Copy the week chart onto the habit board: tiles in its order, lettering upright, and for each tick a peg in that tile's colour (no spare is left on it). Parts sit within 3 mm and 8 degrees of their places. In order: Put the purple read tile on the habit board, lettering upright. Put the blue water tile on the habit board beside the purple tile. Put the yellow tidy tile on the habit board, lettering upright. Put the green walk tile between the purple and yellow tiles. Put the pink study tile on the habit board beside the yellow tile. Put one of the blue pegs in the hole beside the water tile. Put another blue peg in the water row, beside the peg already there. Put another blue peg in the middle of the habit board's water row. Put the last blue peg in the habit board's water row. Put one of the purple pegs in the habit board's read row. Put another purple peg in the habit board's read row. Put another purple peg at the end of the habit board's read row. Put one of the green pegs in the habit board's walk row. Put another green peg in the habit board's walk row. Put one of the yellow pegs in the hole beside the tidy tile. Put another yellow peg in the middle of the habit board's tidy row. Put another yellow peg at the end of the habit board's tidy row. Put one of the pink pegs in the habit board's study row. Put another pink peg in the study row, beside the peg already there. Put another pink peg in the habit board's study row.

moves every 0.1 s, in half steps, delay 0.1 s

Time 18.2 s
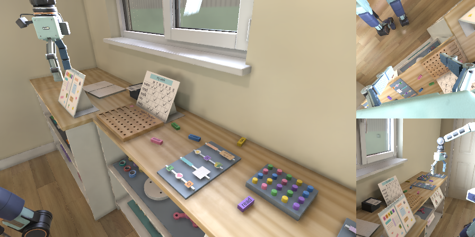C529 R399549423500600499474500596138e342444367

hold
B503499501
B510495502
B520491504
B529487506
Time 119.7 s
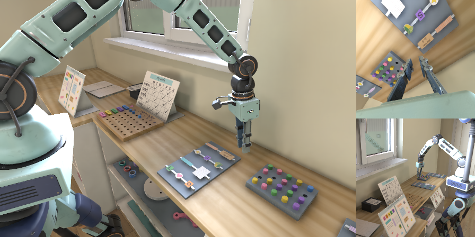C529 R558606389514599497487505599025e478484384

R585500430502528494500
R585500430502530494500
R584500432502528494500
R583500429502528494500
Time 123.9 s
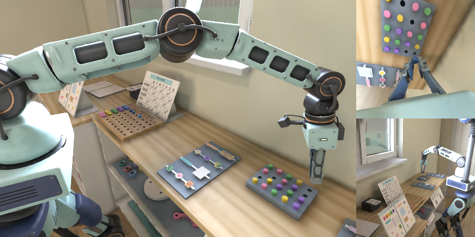C529 R596609358519598493535500594015e498514365

R467498525499490502500
R449496543498480504500
R432498558498474504500
R419498565498472504500e458432547
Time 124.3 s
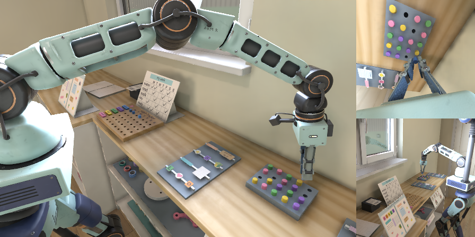C529 R587609365519598495525500597015e493501372

R413498569498468506500e458438543
R414500568497468507500e460446533
R414498568499468506500e460450526
R413498569499468506500
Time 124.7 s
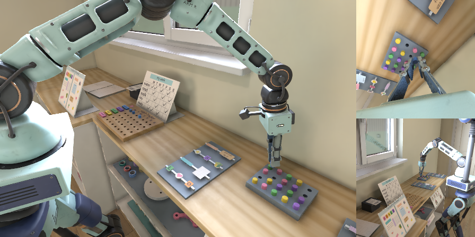C529 R569608380517598498501502600015e483488380

R415498570500470504500
R416498568500470504500
R414498568500468504500
R416498568500468504500
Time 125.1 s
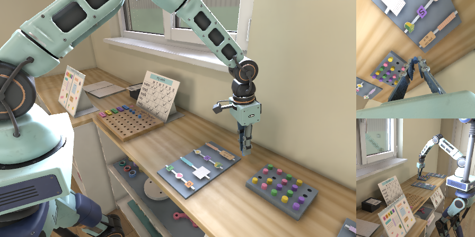C529 R550608395515599502477502597015e474479384

R415498570500468504500
R414498568501468503500
R414498568501468503500
R414498568501468503500
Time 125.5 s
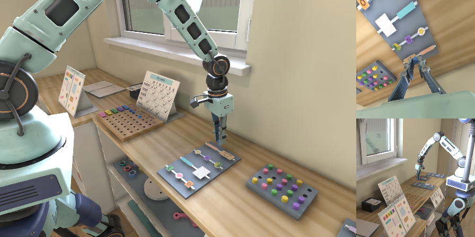C529 R531608410512599505454501589015e465473387

R415498570501470503500
R415498570502470501500
R416500568502468501500
R415500570504468502500
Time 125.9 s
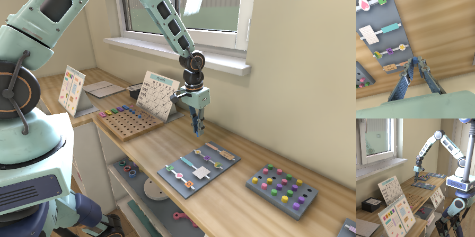C529 R512607426510599509434500575015e457469391

R414498568504468502500
R413498569502468501500
R416498568503468499500
R416498568503468499500
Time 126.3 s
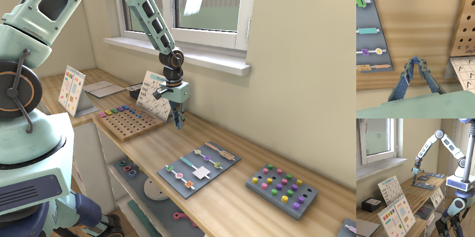C529 R494607441507599513417499556015e450467395

R414498568504468500500
R413498569504468500500
R415498570503470497500e458502527
R417498567503470497500e458504527
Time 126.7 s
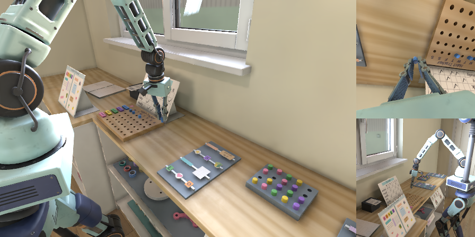C529 R475607456505599516406498535015e442467401

R420500564505470498500
R440512548505474498500
R460522533503478499500
R480524515502486501500
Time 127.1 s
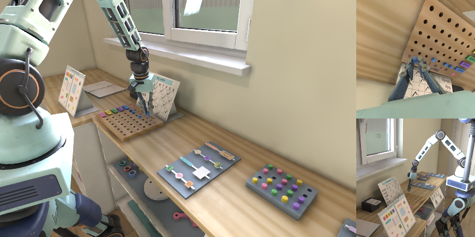C529 R460608468503598520401500514015e437470406

R494520504502494501500
R500512500
hold
hold
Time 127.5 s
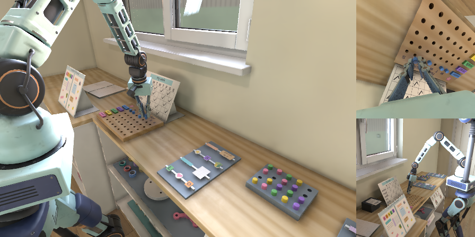C529 R458612470502598521400500510015e439472407

hold
hold
R500510500
R500520500
R500522500
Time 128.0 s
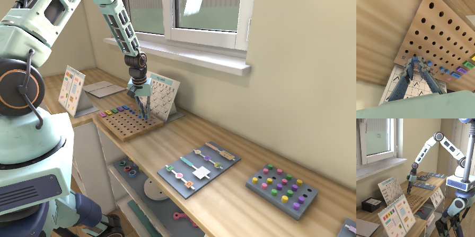C529 R458614470502598521400500510015e439473408

R500516500501500498500
R500512500
R500514500
R500516500
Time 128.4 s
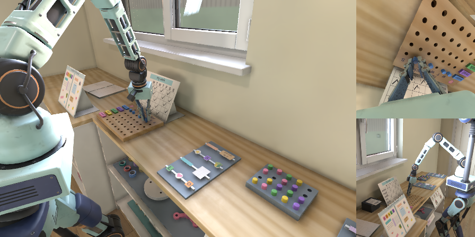C529 R458617470503598521400500510015e440475410

R500514500
hold
R500502500
hold
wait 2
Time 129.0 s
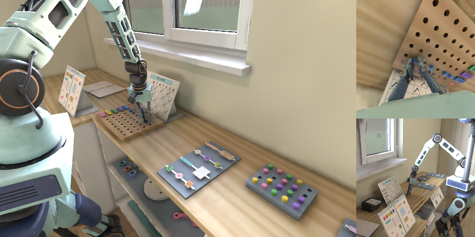C529 R458619470503598521400500510015e440477410

R500500500500500500514
R500500500500500500509
hold
hold
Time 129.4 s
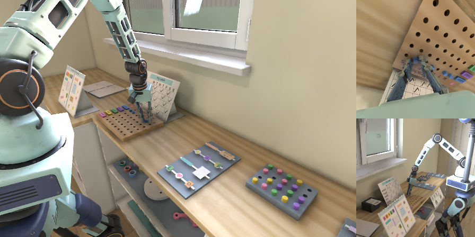C529 R458619470503598521400500510029e440476410

hold
hold
hold
hold
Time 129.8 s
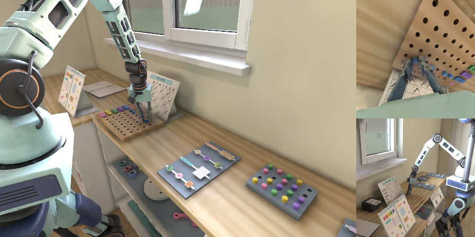C529 R458619470502598521400500510024e440476410

R500498500
R500484500
R503464499
R517446486499506502500
R534444467498512504500
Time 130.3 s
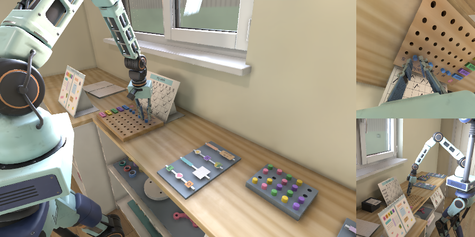C529 R460612469503598521401500512024e439472406

R555464448496520505500
R572488435496526505500
R577500428495528507500
R578500429497528507500
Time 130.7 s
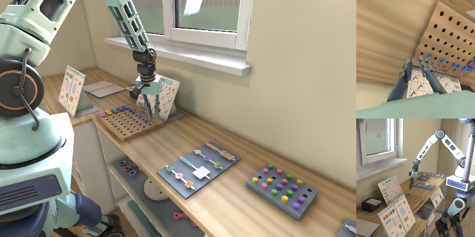C529 R474607455502598518404497529024e446467398

R577500428498528506500
R577502428496528505500
R577500428496528505500
R577500428496528505500
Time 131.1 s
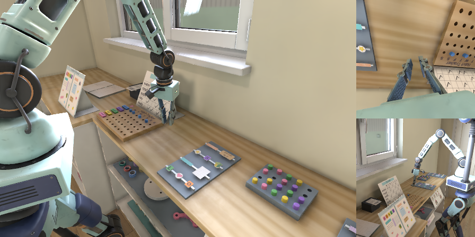C529 R490607439501599516413493549024e455466390

R577500427496530505500e527504479
R577500427497530503500
R577500428495528502500
R577500428495528502500
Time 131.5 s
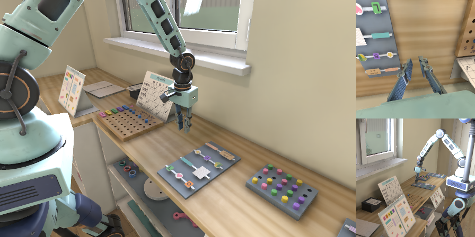C529 R507607423501599512426493567024e461468385

R576500430497528503500
R577500428497528503500
R577502427497530503500
R577500428497530503500
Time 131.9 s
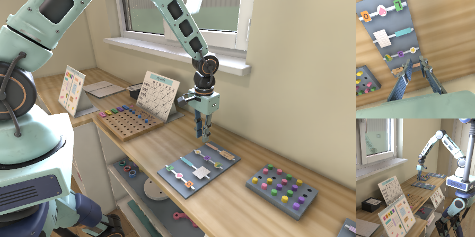C529 R524607407501600510443493582024e469471380

R577500428497528503500
R577500427495528502500
R577502427495528502500
R577500428497528501500
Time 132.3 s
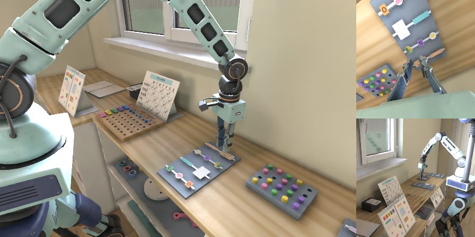C529 R541607391500600506462494592024e477477375

R577500428497530501500
R577500428496530500500
R577500428496528500500
R577500428496528500500
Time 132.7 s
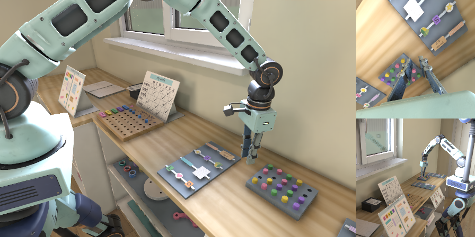C529 R558607375500600503484497599024e486486370

R574500430496528498500
R570502434496528498500
R552514450498524499500
R533526469498518499500
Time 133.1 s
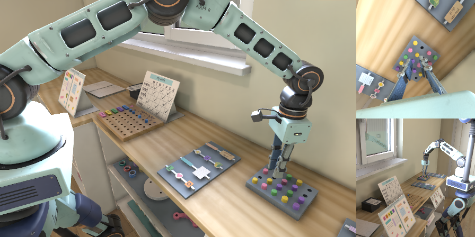C529 R572608361500600501504499600024e494498364

R516526487498512499500
R506520496
hold
hold
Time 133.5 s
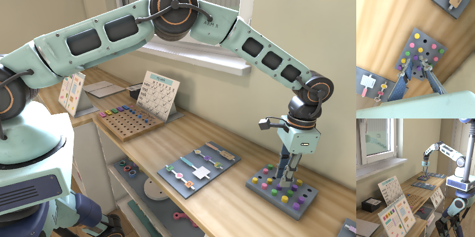C529 R574612359500600500510500600024e496503363

hold
hold
hold
R499514502
R499526502
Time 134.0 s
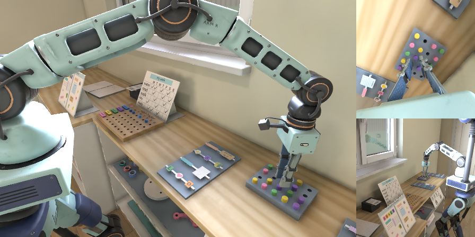C529 R574612360500600500510500600024e496503364

R500526500
R500520500
R500520500
R500518500
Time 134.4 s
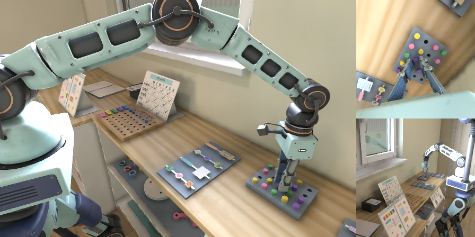C529 R574618360500600500510500600024e497506364

R500510500
hold
hold
R500500500500500500484
hold
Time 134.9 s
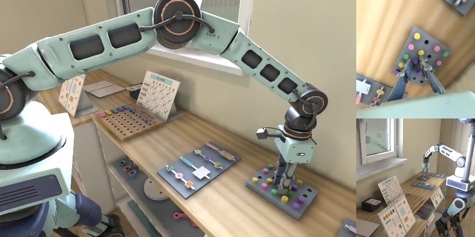C529 R574620360500600500510500600024e497507364

hold
hold
hold
hold
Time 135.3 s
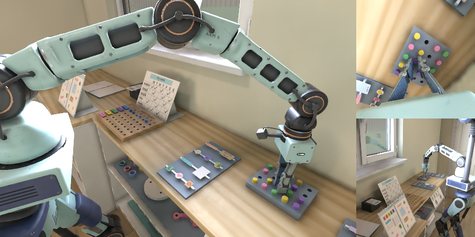C529 R574620360500600500510500600015e497507364

R500496500
R500486500
R500472500
R500460500
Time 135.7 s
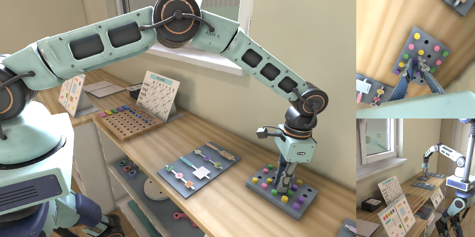C529 R574618360500600500510500600014e496505364

R500460500e490478509
R500468500
R500480500
R500492500
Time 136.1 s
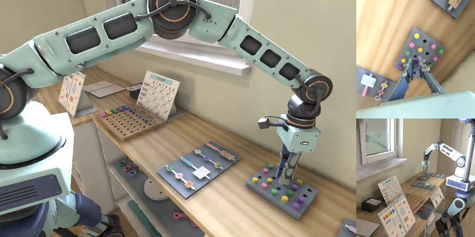C529 R574610360500600500510500600014e495501365

R500498500
hold
hold
R486498512500496500500
R472494525500492500500
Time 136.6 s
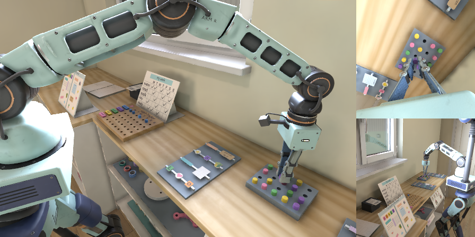C529 R574609360500600500509500600014e494500365

R452490545498486499500
R435490559498480499500
R428492567500478500500
R424496570499476502500
